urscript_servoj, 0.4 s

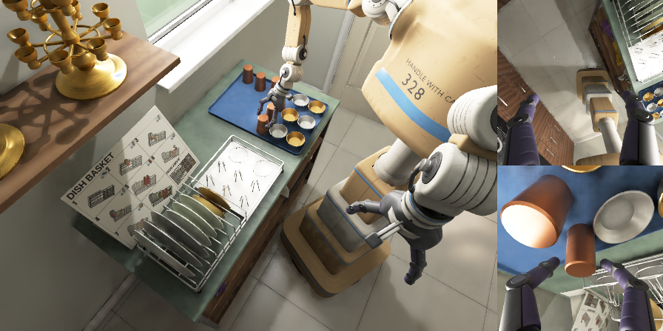R joints 34 78 -109 104 13 -29 4, 245 -484 916, 45 -5 -89, 11 99 0, 63, tips 0 -40 146, 0 40 147. L joints 130 6 -121 70 -82 46 -124, 440 172 1338, 0 0 -100, 0 -100 0, 126, tips 0 75 146, 0 -74 147. Torso joints 731. Base. Camera 728 179 1848, -28 -45 -85, -86 52 1
servoj([0.5943, 1.3655, -1.9094, 1.8206, 0.2351, -0.4997, 0.0665]) # right
rq_move(127) # right
set_thumb([0.000, -0.040, 0.146]) # right
set_index([0.000, 0.040, 0.147]) # right
servoj([2.2739, 0.1078, -2.1102, 1.2287, -1.4304, 0.7990, -2.1603]) # left
rq_move(0) # left
set_thumb([0.000, 0.075, 0.146]) # left
set_index([0.000, -0.074, 0.147]) # left
set_torso([0.731])
set_base([0.000, 0.000, 0.0000])

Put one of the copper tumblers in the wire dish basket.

servoj([0.5829, 1.3453, -1.9092, 1.7953, 0.2432, -0.4972, 0.0706]) # right
rq_move(157) # right
set_thumb([0.000, -0.028, 0.146]) # right
set_index([0.000, 0.028, 0.147]) # right
servoj([2.2739, 0.1067, -2.1107, 1.2277, -1.4306, 0.7996, -2.1606]) # left
set_base([0.000, 0.000, 0.0001])
